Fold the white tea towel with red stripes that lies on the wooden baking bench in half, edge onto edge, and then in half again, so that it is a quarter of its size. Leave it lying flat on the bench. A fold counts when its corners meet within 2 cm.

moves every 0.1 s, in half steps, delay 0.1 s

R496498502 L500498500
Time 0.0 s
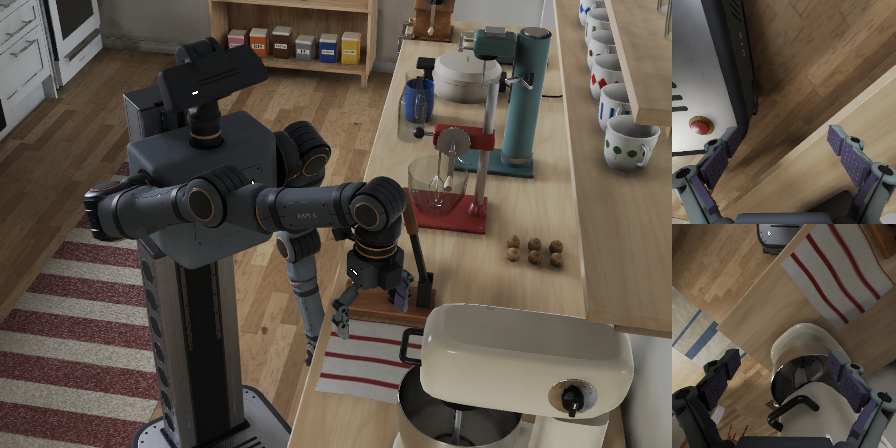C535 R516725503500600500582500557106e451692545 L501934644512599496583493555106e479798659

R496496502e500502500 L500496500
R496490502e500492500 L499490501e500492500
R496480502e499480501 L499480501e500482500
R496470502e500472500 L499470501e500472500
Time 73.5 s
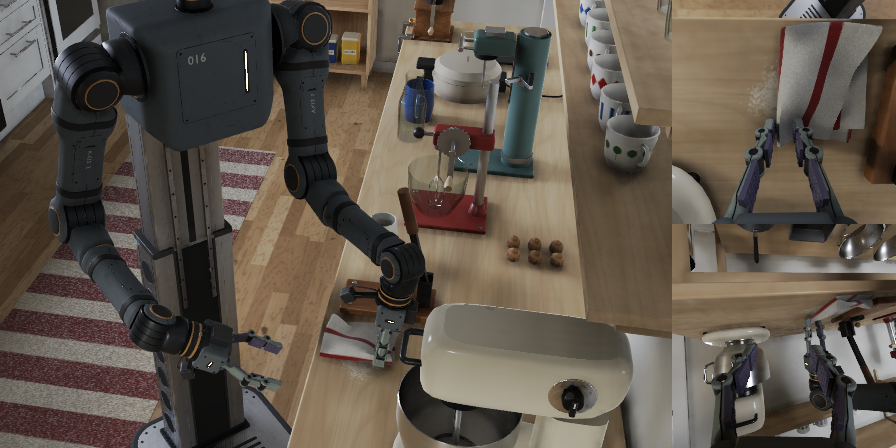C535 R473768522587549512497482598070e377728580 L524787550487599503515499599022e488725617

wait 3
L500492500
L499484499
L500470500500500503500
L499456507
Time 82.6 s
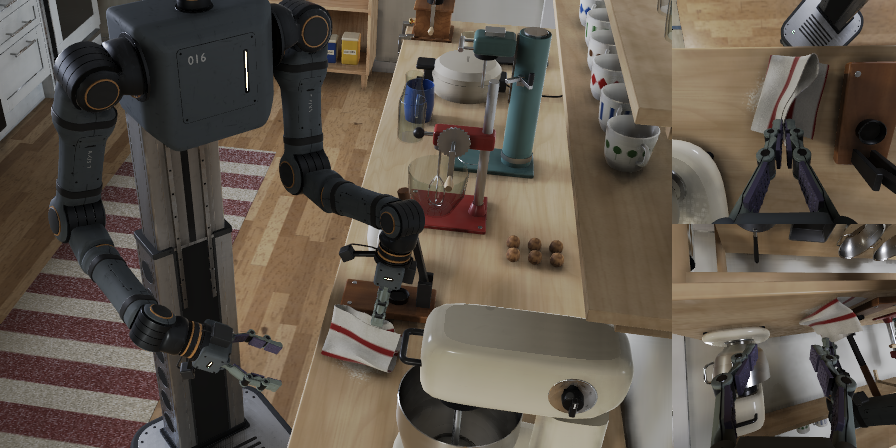C535 R473768522587549512497482598070e377728580 L523770557484599496515506599002e485728625

L495494487
hold
hold
L499498501
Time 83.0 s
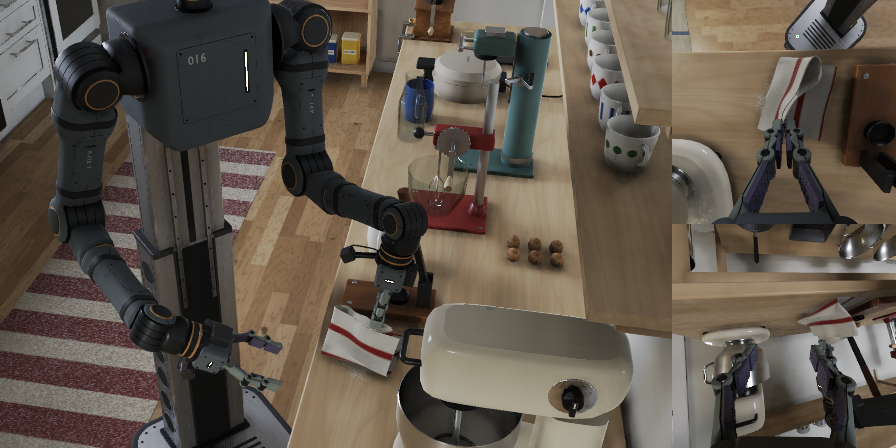C535 R473768522587549512497482598070e377728580 L522769555482598495515508599002e486727623

hold
hold
hold
hold
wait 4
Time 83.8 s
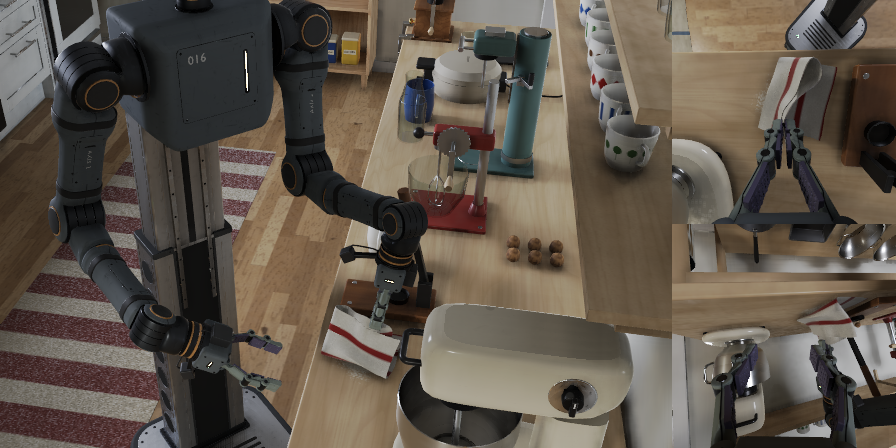C535 R473768522587549512497482598070e377728580 L522769554482598495514508599002e486727623

hold
hold
hold
hold
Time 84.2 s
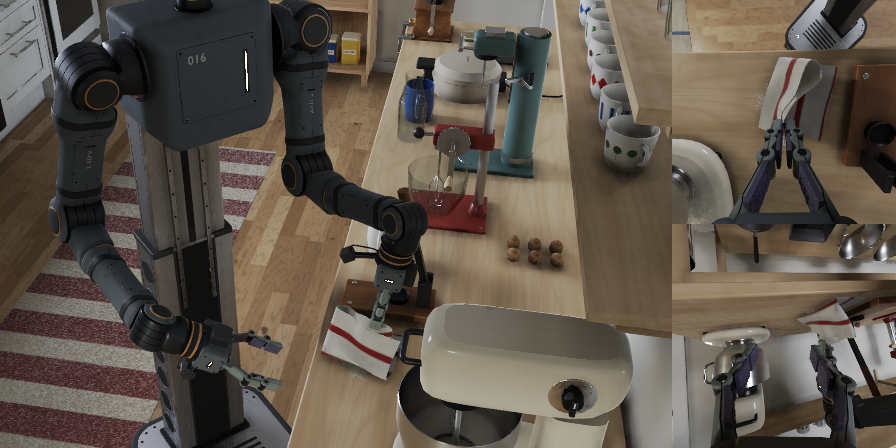C535 R473768522587549512497482598070e377728580 L522769554482598495514508599002e486727623

hold
hold
hold
hold
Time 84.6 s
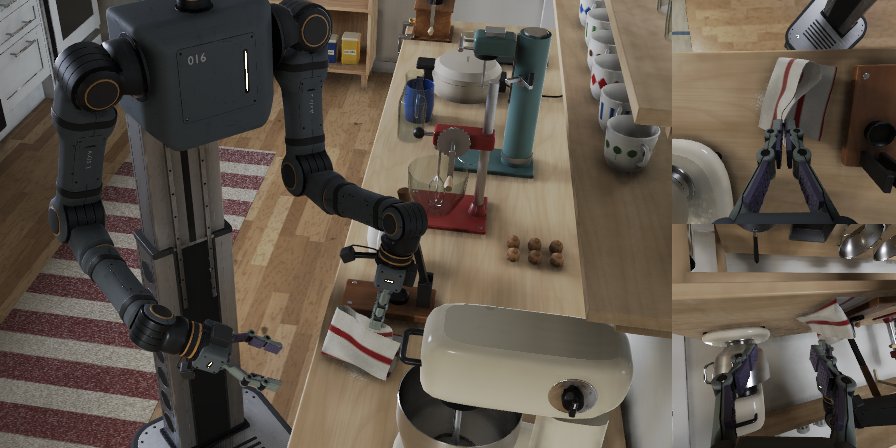C535 R473768522587549512497482598070e377728580 L522769554482598495514508599002e486727623

L495498487494500503500
L490498472489500506500
L486502460486500506500
L486506460488500508500
L489506474
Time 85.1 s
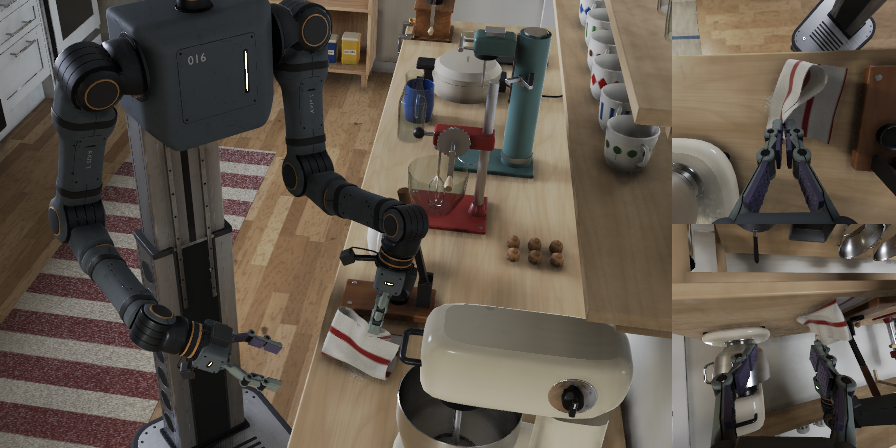C535 R473768522587549512497482598070e377728580 L521769550479597490514513598002e486727622

hold
L499498501497500500500
hold
L500498503
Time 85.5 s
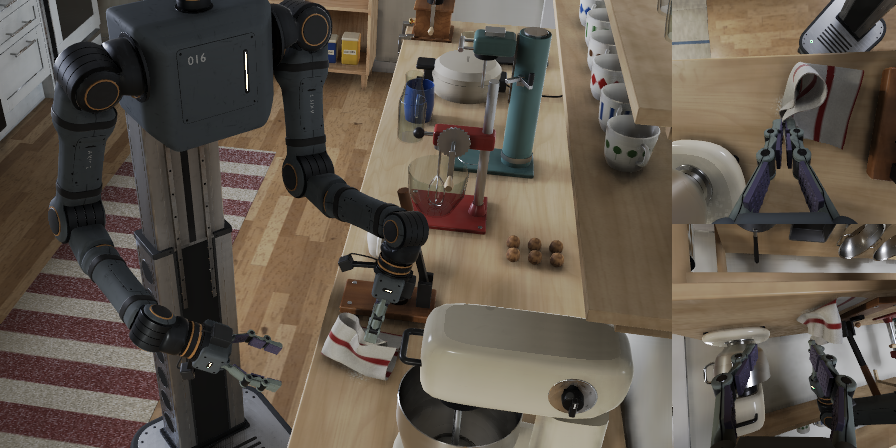C535 R473768522587549512497482598070e377728580 L519770546477596487514516598002e486727620

hold
hold
hold
hold
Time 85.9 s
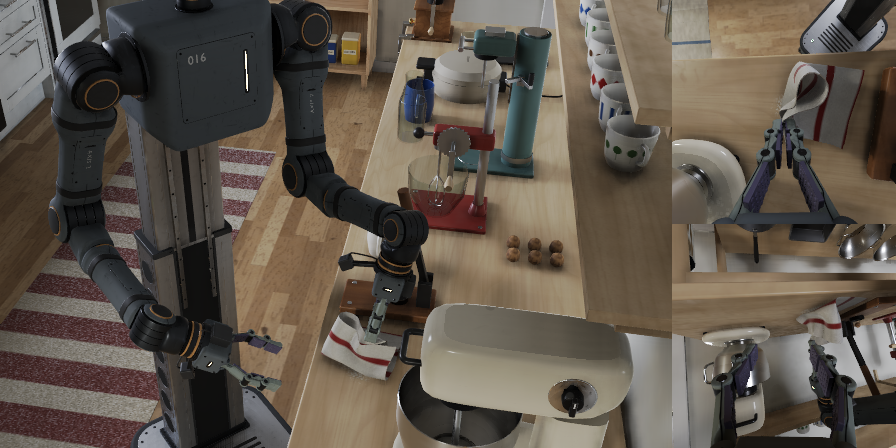C535 R473768522587549512497482598070e377728580 L519770546477596486514517598002e487727620

hold
L511506529505500494500
L524518557511500488500
L533538582513498482500
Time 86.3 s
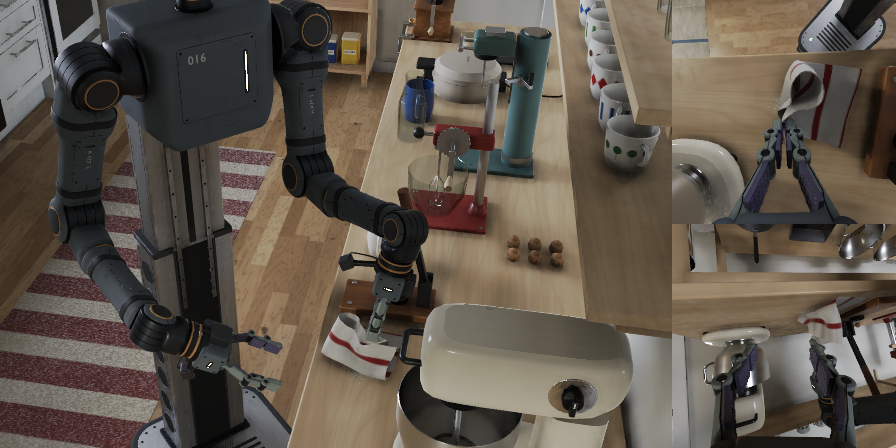C535 R473768522587548512497482598070e377728580 L521771549479597488514515598002e486727621

L535554586513498480500
L532568575512498478500
L524568557509500481500
L514548532505500488500
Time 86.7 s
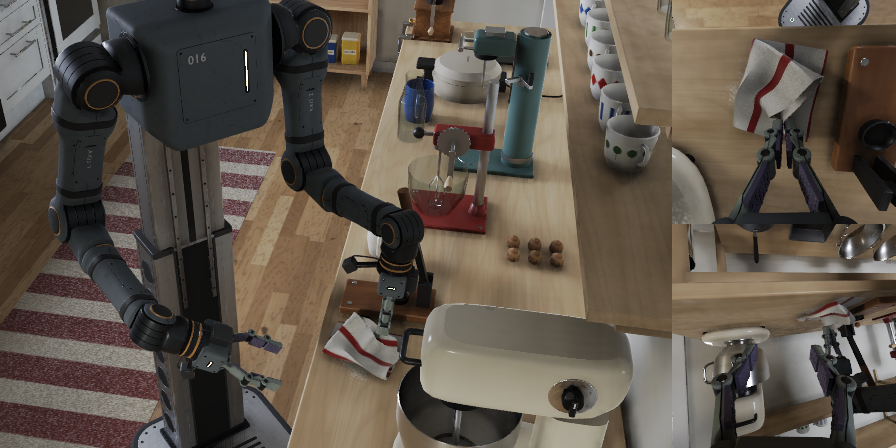C535 R473768522587549512497482598070e377728580 L527781563491600496514505599002e485729631

hold
hold
hold
L497498503
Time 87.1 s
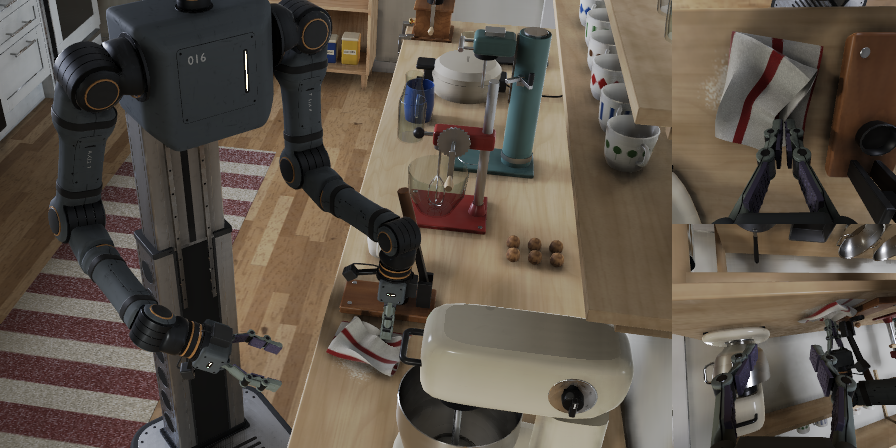C535 R474768522587549512497482598070e377728580 L528786566495600497515503599002e484730634

hold
hold
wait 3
L499486499509500502500
L497472494516500506500
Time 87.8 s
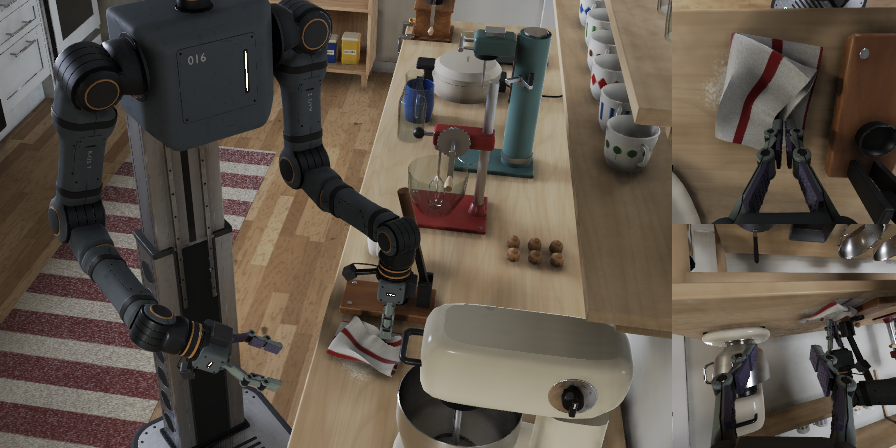C535 R473768522587549512497482598070e377728580 L528786566495600497515503599002e484730634

L495462487523498508500
L494460483527498509500
L492464485526498507500
L494470489521500506500
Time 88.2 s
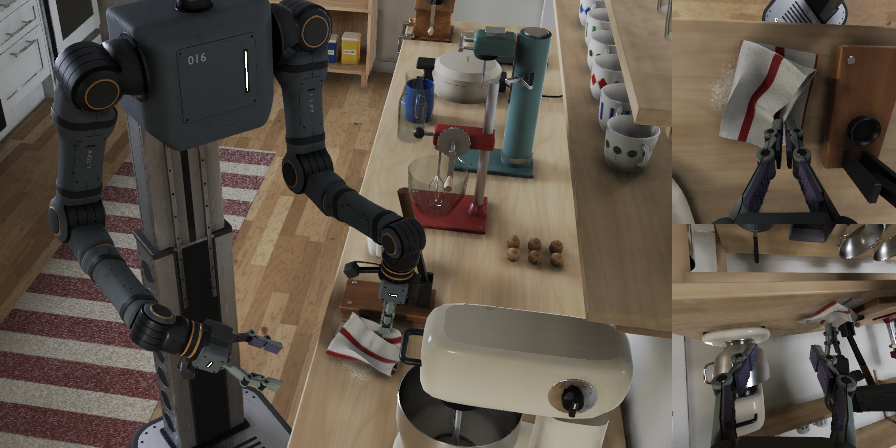C535 R473768522587549512497482598070e377728580 L527780564490599510514492599002e487728625

L496482496513500504500
hold
hold
hold
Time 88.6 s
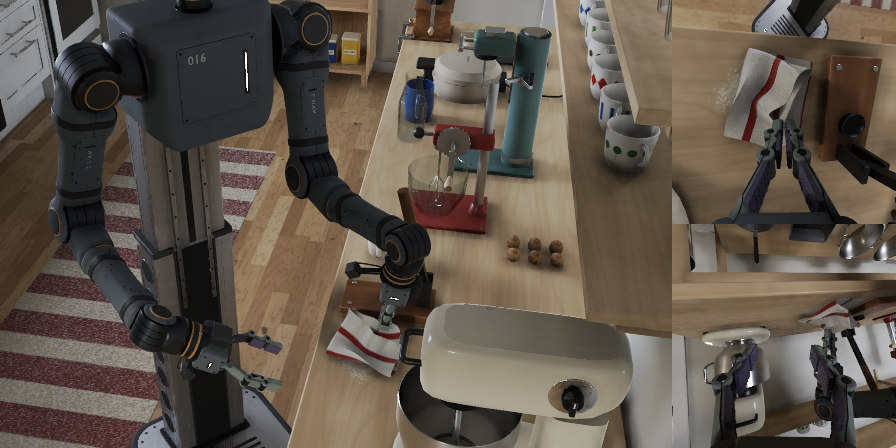C535 R473768522587549512497482598070e377728580 L526776562487597520514482597002e488726618

hold
hold
L500490494497500500500
L498482490493500502512
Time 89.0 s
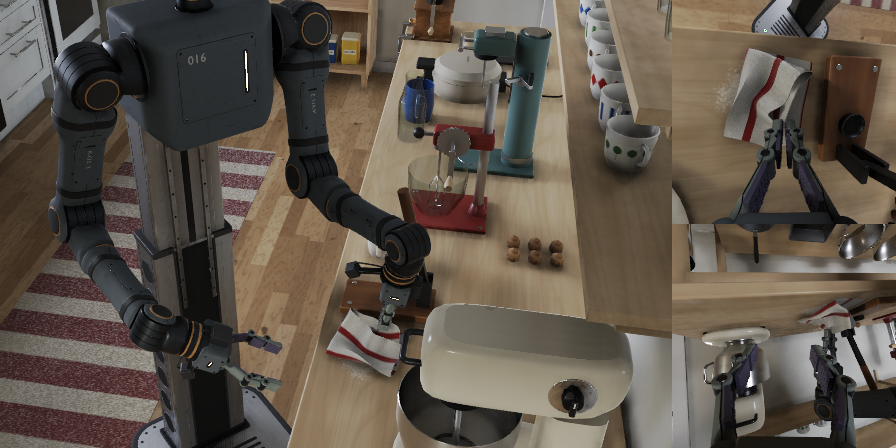C535 R473768522587549512497482598070e377728580 L526776562487597520514482597002e488726618

L500482492
L500490500496500502524
L502496510
L501496514
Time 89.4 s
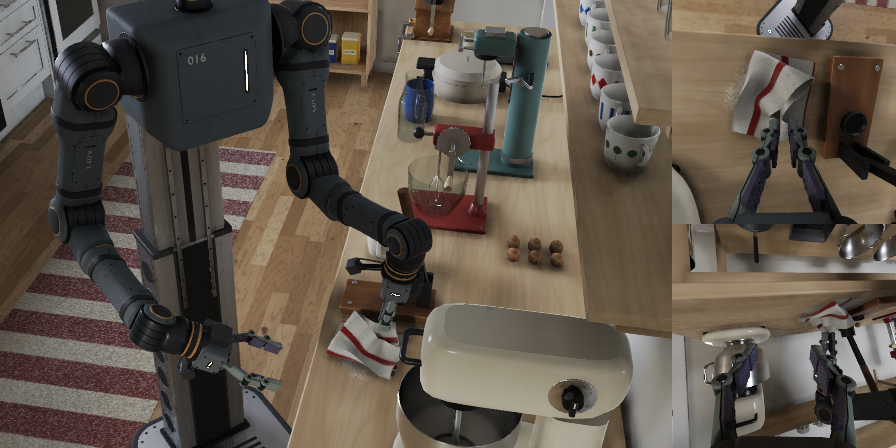C535 R473768522587548512497482598070e377728580 L527774561486598516514486598016e489726618

L502496515
L501494514
L500496511
hold
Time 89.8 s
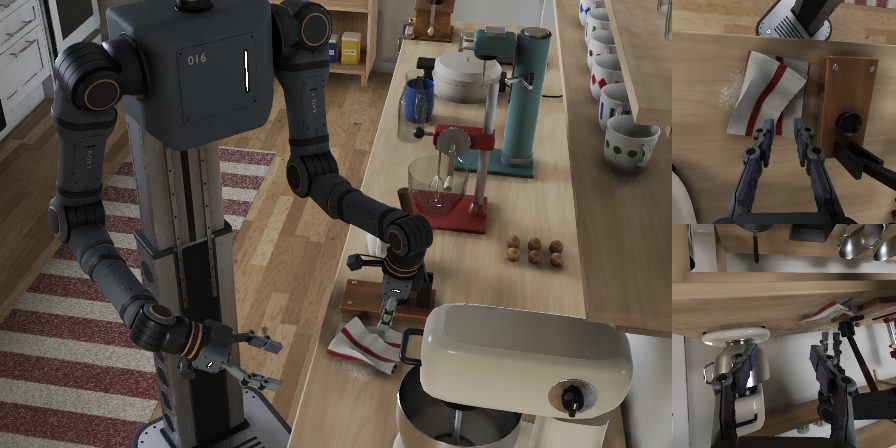C535 R473768522587549512497482598070e377728580 L527773563486598516514486598026e489726620

hold
hold
L501498501505456491515
L500498503512412484500
L499498501516380479500
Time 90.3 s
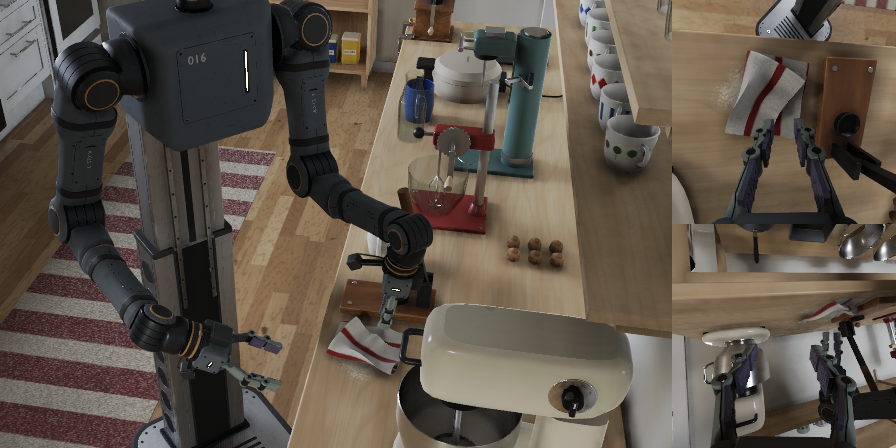C535 R473768522587549512497482598070e377728580 L527773563486598516508485599026e489727621

L499498501516374479500
L499498501516374479500
L499500501515382481500
L493506502504416487500
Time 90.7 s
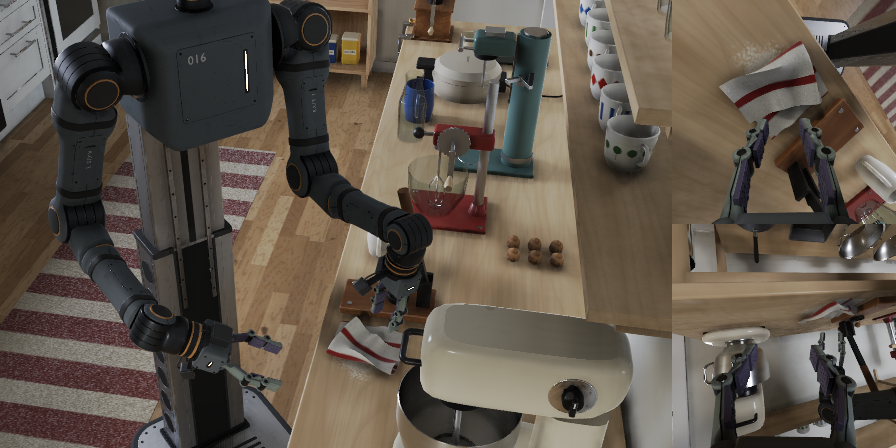C535 R473768522587549512497482598070e377728580 L527773563487598516435479573041e489727621

L489514500491456492500
L482522499479484494500
L479526499474492493500
L479524499474494493500
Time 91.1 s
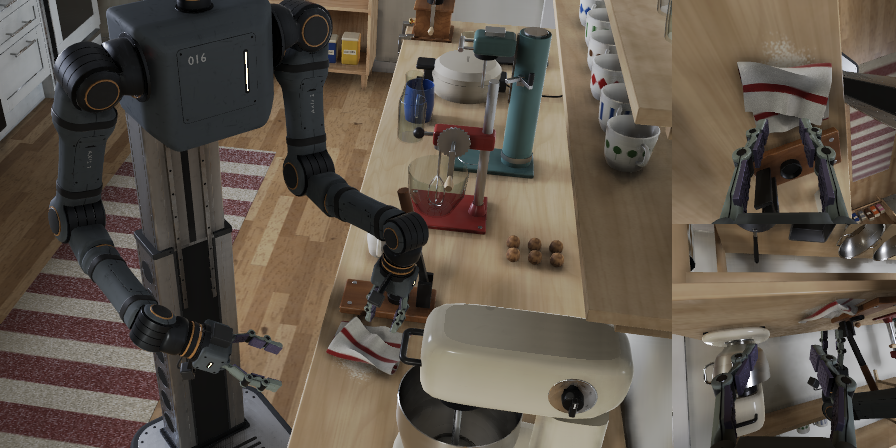C535 R474768522587549512497482598070e377728580 L525776563488599509411485543041e486728624

L483520501480494495500
hold
L494504500
L500500500499500499500
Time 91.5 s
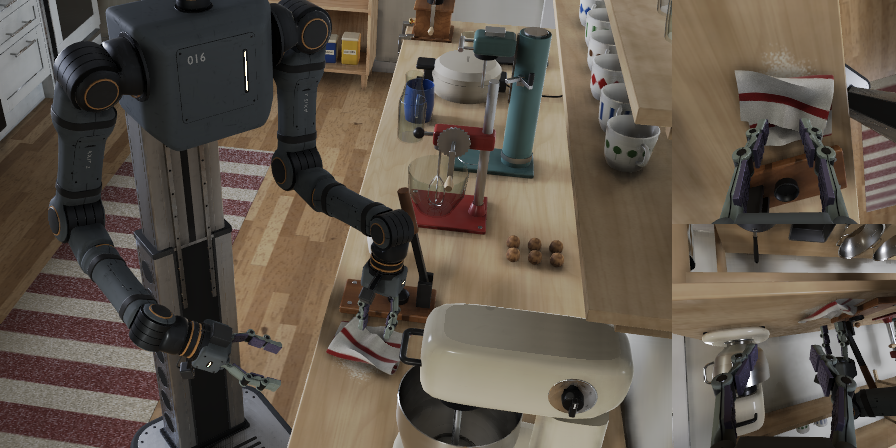C535 R473768522587548512497482598070e377728580 L522780563491599495409494541041e480729631

hold
hold
L497512503
L499528501499500499500
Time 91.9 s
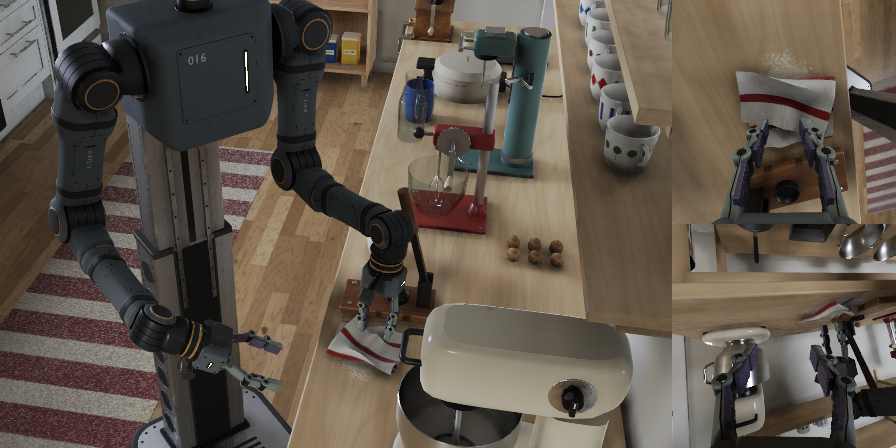C535 R474768522587549512497482598070e377728580 L522780562492600495409494541041e480729631

L499536501
L500530500497500497500
L499518501
L499510501
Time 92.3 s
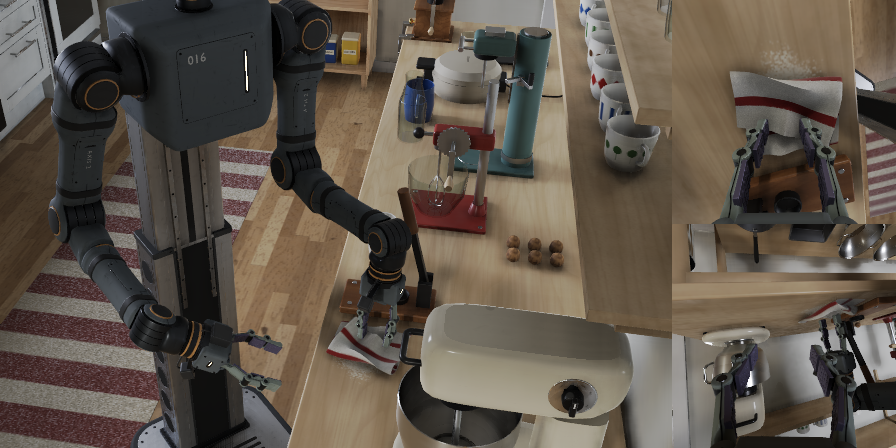C535 R473768522587549512497482598070e377728580 L522786562492600494409495541041e480729632

hold
hold
hold
L500498503500500500488
hold
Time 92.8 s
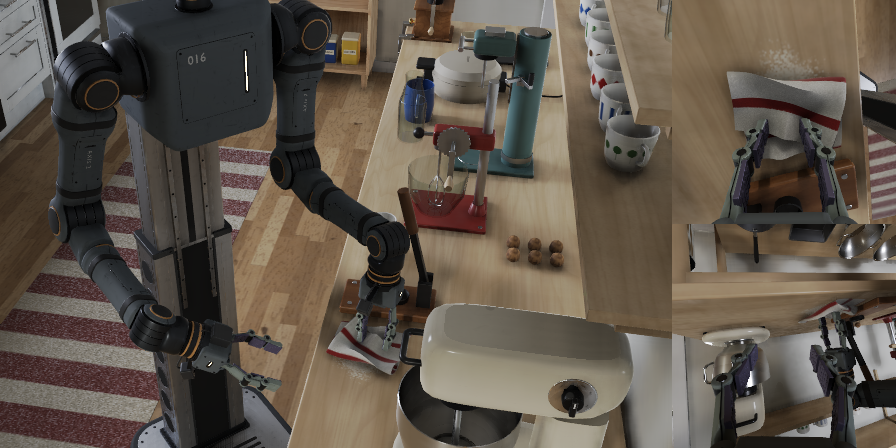C535 R473768522587549512497482598070e377728580 L522787562493600494409496541041e479729632

hold
hold
hold
hold
L500498500500500500490
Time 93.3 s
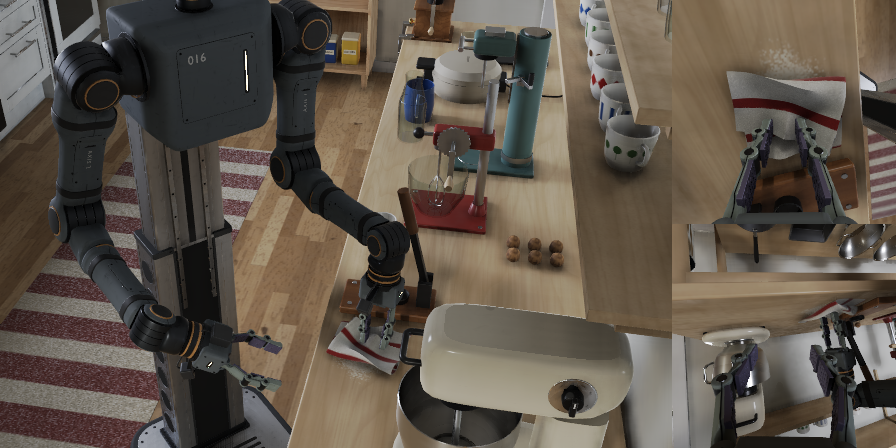C535 R473768522587549512497482598070e377728580 L522787562493600494409496541029e479729633

L500498500500500500490
L499498501500500500492
hold
hold
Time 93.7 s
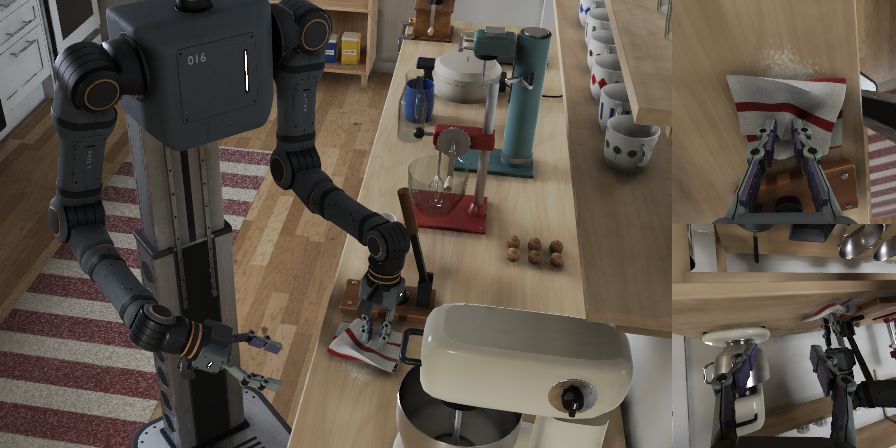C535 R473768522587549512497482598070e377728580 L522787562493600494409496541019e479729632

hold
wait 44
L501498501500500500492
hold
hold
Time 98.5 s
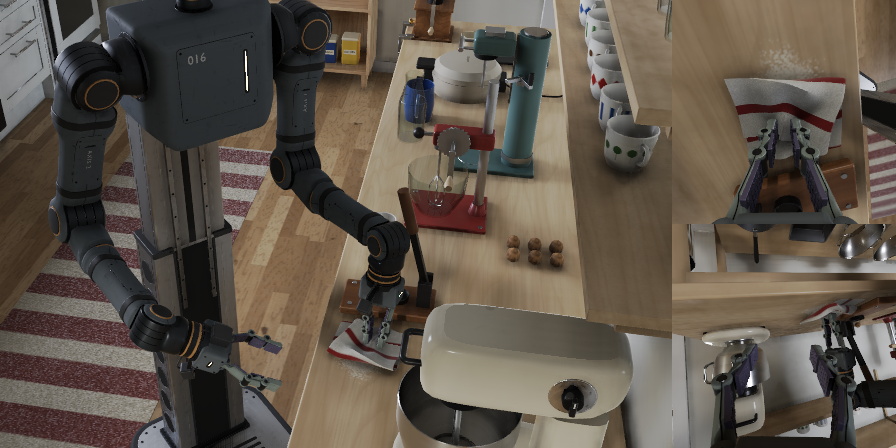C535 R473768522587549512497482598070e377728580 L522787562493600494409496541016e479729632

L499500501
L499500501500500500497
hold
hold
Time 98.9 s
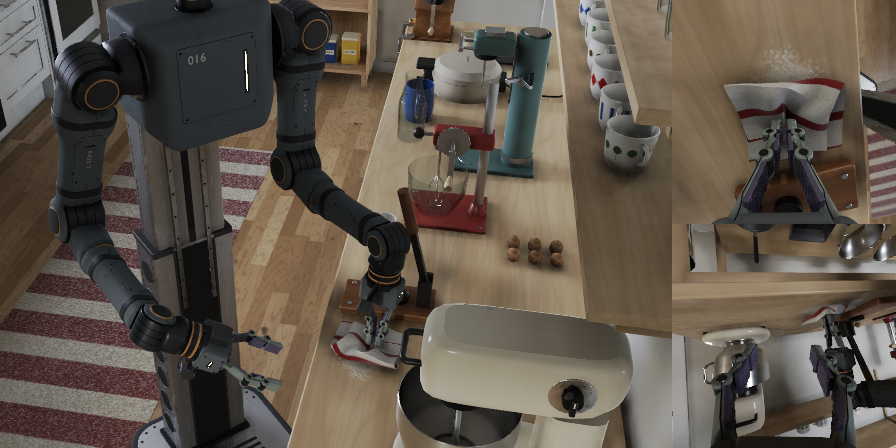C535 R473768522587549512497482598070e377728580 L522787562493600494409496541005e480729632

hold
L499498501500500500495
hold
L497500503
hold
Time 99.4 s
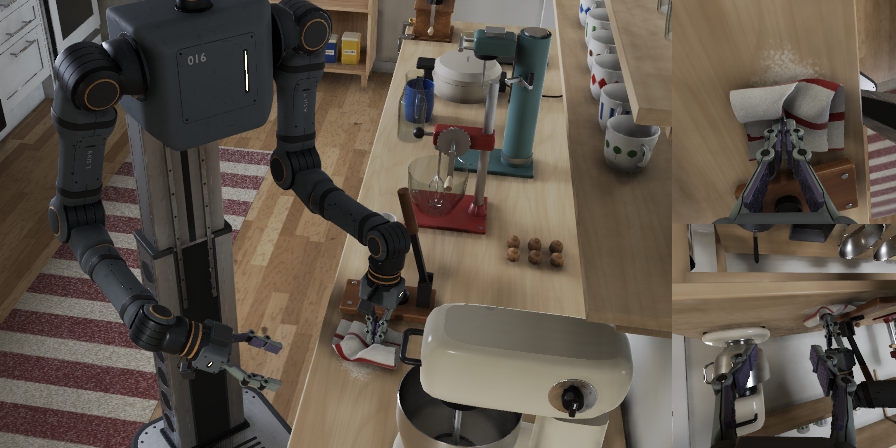C535 R473768522587549512497482598070e377728580 L522787562493600494409496541002e479729632

hold
L500500503
hold
L500502503
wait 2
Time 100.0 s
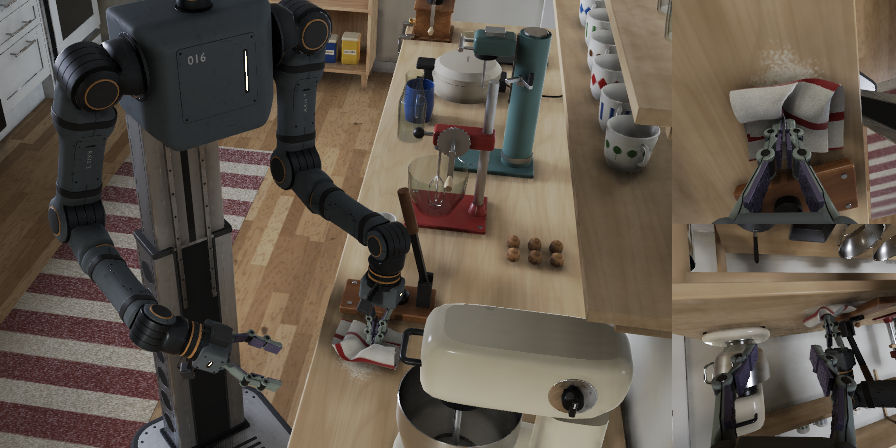C535 R473768522587549512497482598070e377728580 L522787562493600494409496541002e480729632

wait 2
L495488509500494500500
L489476515501486501500
L485468522502478504500
L485470525502474504500
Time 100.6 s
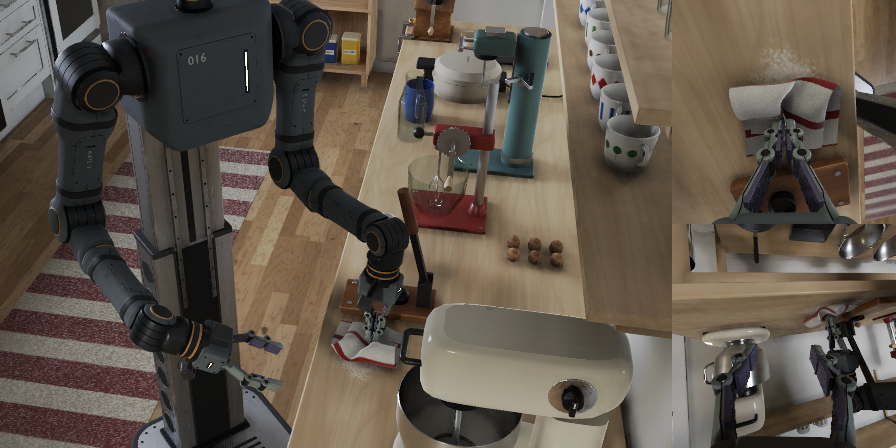C535 R474768522587549512497482598070e377728580 L521785563492600494407495536002e478729633

L488476525502476504500
L492482520500480503500
L496490513501488501500
hold
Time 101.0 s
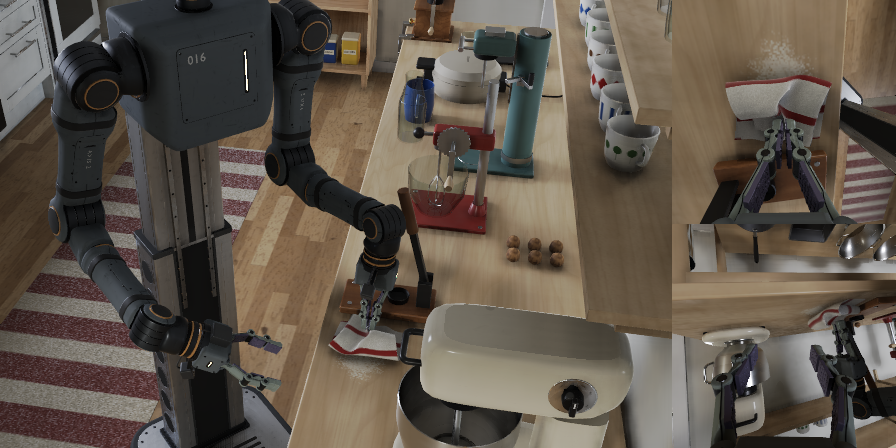C535 R473768522587548512497482598070e377728580 L519780567491599493403493522002e476730637

hold
hold
hold
hold
hold
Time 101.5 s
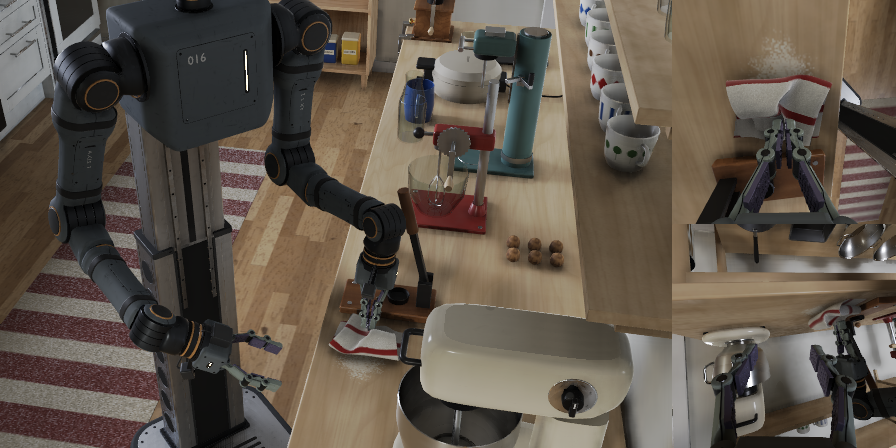C535 R473768522587549512497482598070e377728580 L519780567491599494403493521002e476730637

L502498504500500500515
L502496504500500500532
L504494504
L506492503500500500534
L506492503
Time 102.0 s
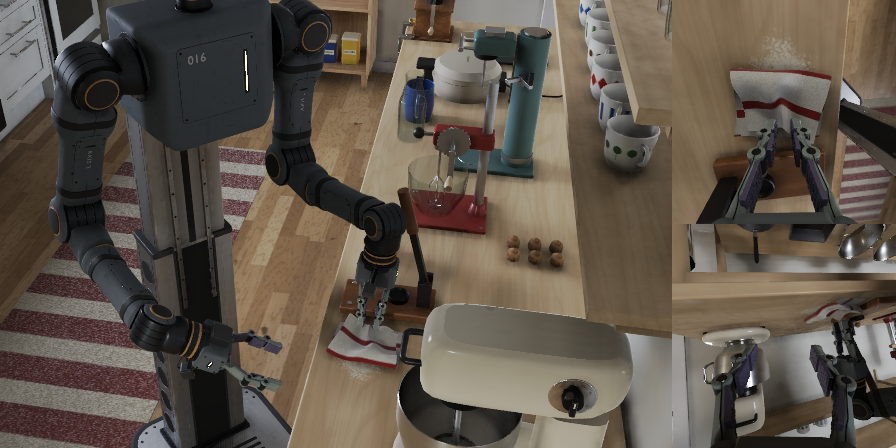C535 R473768522587549512497482598070e377728580 L519780568491599494403493521024e477730637

L504492501
L503490500
L503486497
L503480494499502501500
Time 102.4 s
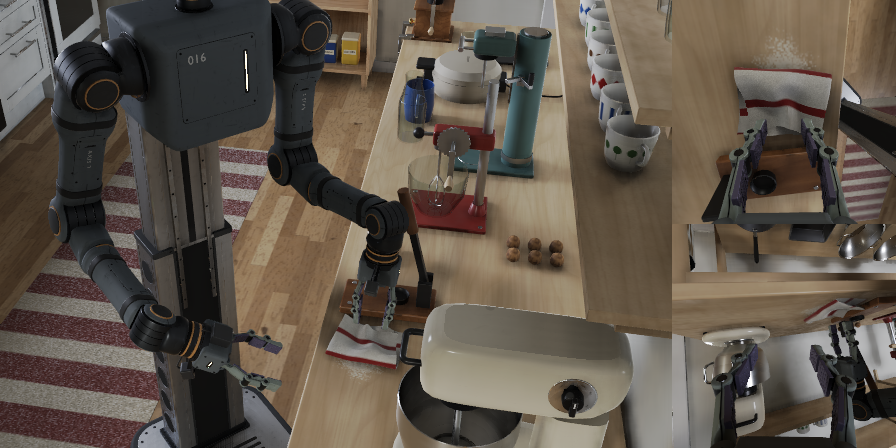C535 R473768522587549512497482598070e377728580 L520779568491599494403493521046e478730637

L502474491499504504500
L501474490499504504500
L501476490497504503500
hold
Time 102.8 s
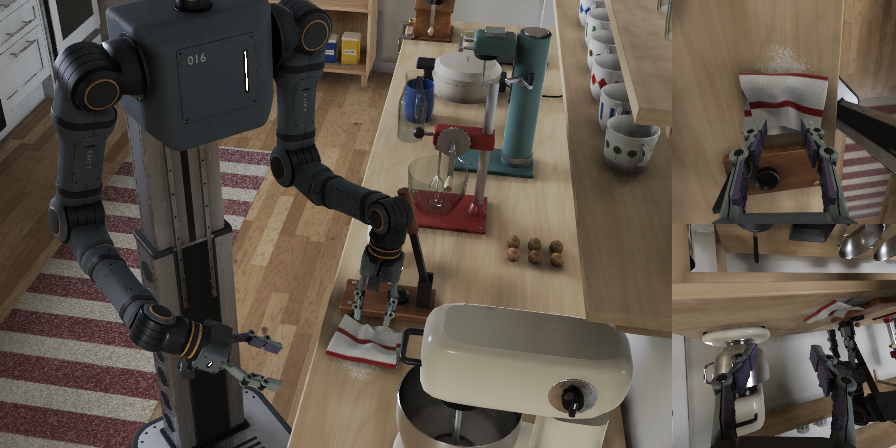C535 R473768522587549512497482598070e377728580 L521775566489599493403491523046e480730635

hold
hold
L510514504501504496460
L523530505505508491460
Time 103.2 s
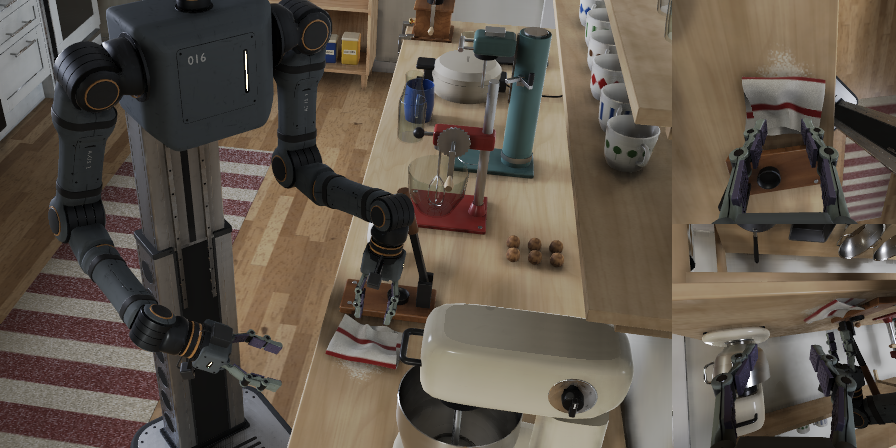C535 R473768522587549512497482598070e377728580 L521773565489599492403491524046e480730634

L528546504508510488460
L530550503509510487460
L523552502507508487466
L517546502507506487500
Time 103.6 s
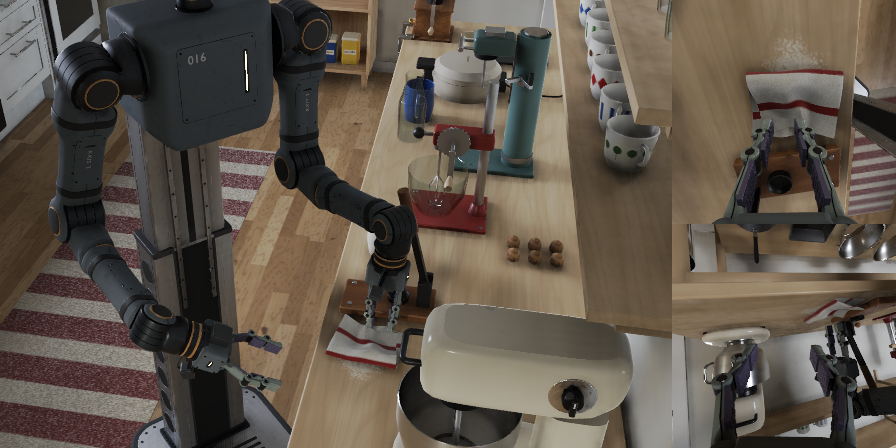C535 R473768522587549512497482598070e377728580 L525781566494600497404495529021e482730633

L509534502
L504522501
L507510501
L511504502
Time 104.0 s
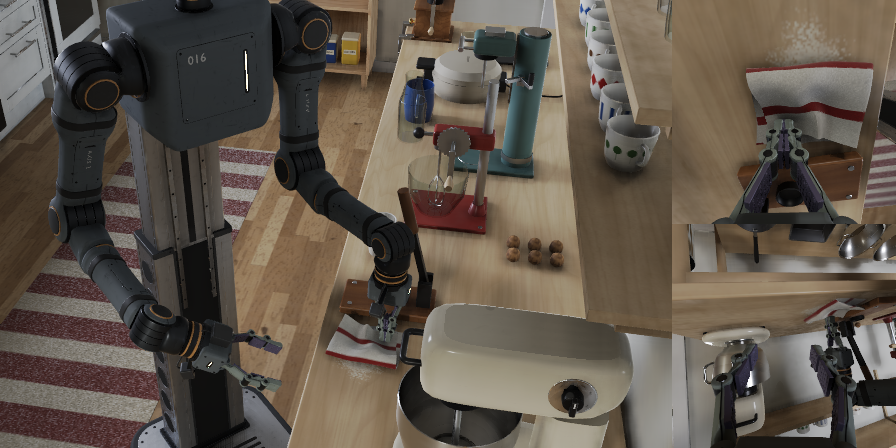C535 R473768522587549512497482598070e377728580 L528788565499600501405499532000e482729632

L516500501
L517498502
L518498501
L517498502
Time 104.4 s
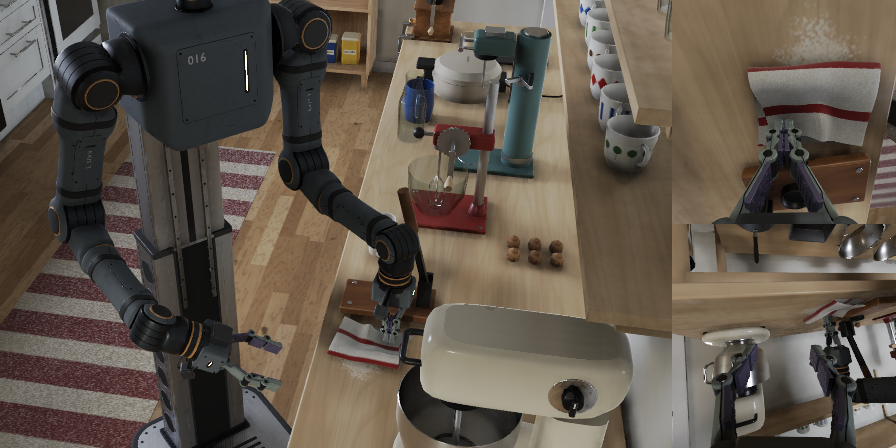C535 R473768522587549512497482598070e377728580 L530788565500600500405499532000e484729632

hold
hold
hold
hold
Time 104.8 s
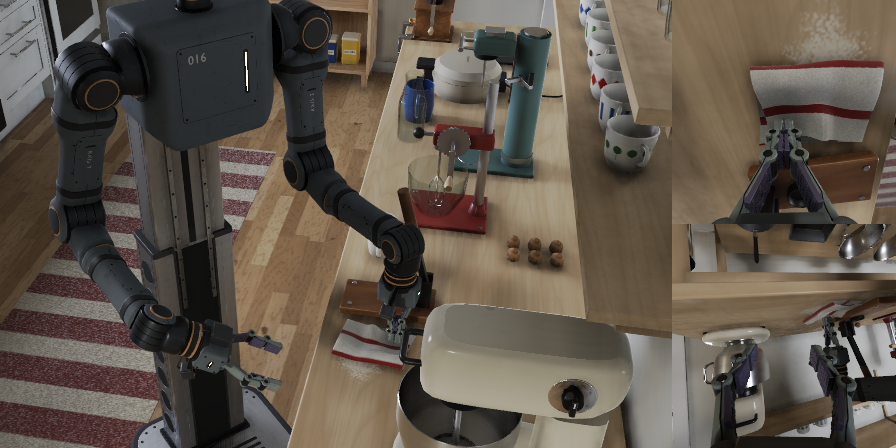C535 R473768522587549512497482598070e377728580 L533788565500600500405499532000e486729632

L501498501
L503498503
L506498503
L507498504
L510498504
L510498504
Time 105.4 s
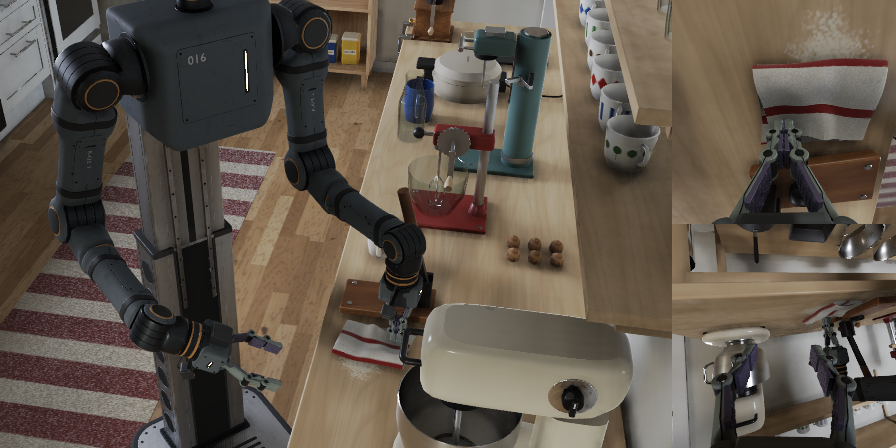C535 R473768522587549512497482598070e377728580 L534788566500600500405500532000e487729632

hold
hold
hold
L500498506
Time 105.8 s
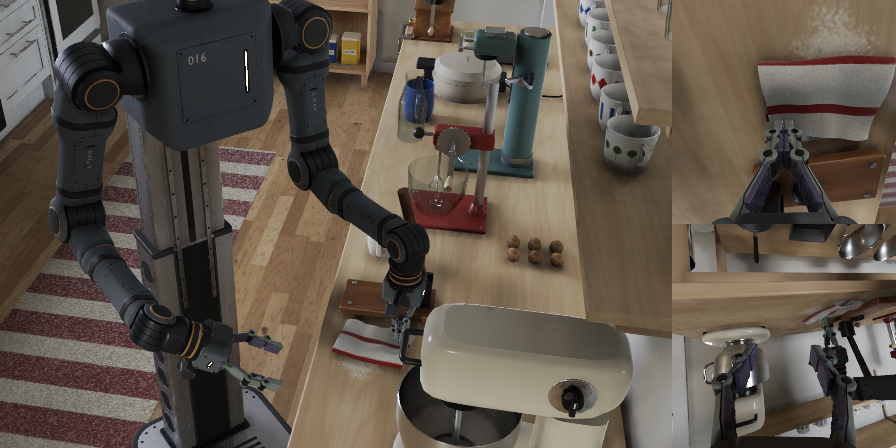C535 R474768522587549512497482598070e377728580 L535788566500600500405499532000e489729632

L502498507
L502498510
L503498508
L502498507
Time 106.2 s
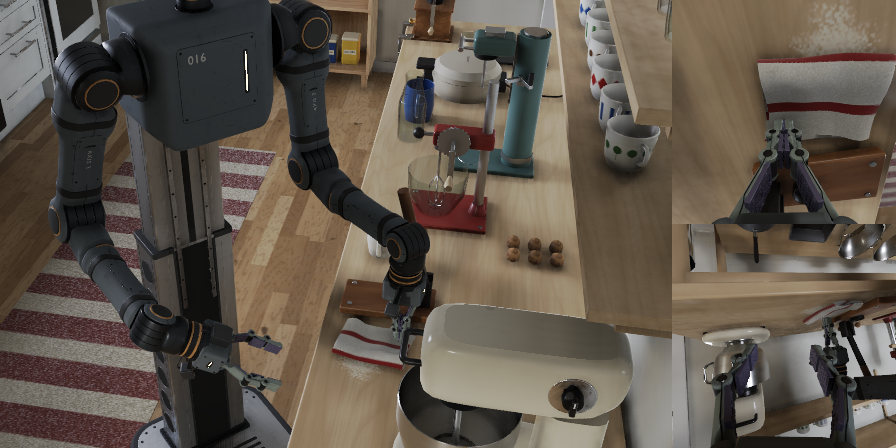C535 R473768522587549512497482598070e377728580 L535788567500600500405500532000e489729633

hold
hold
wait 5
L499498501501500499500
L499498501503500497500
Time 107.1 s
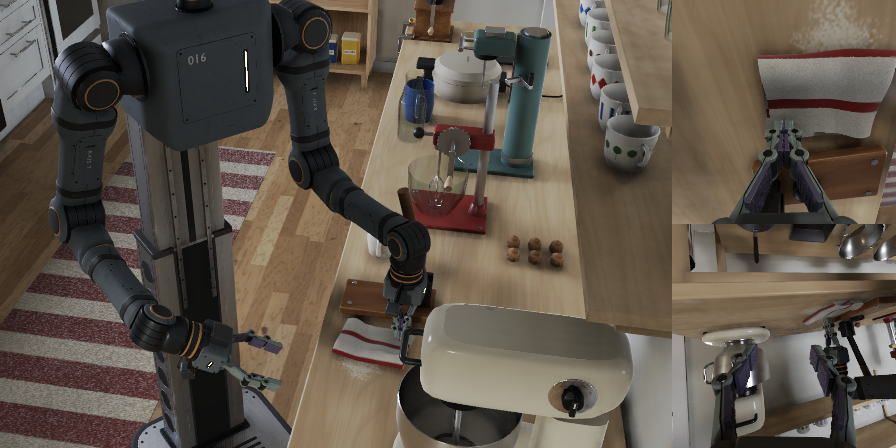C535 R473768522587549512497482598070e377728580 L536788567500600500405500532000e489729634

L500498506
L500498508
L503498511
L503498511
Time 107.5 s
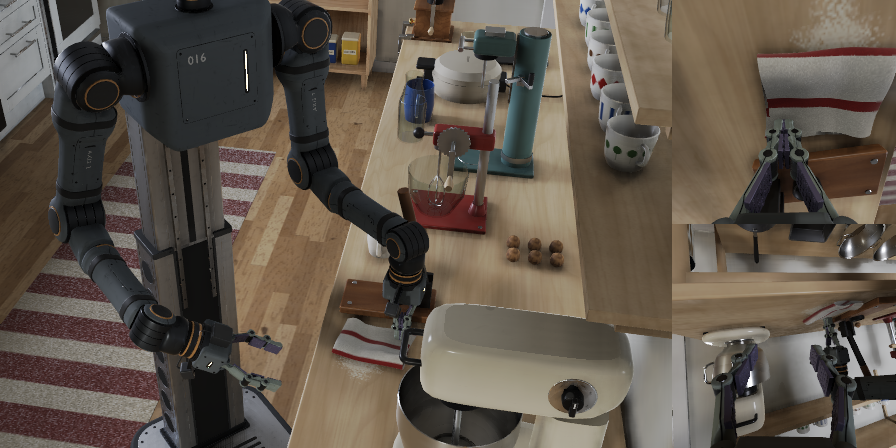C535 R473768522587549512497482598070e377728580 L536788568501600502405500532000e488729634

hold
hold
hold
L476476500497500503500
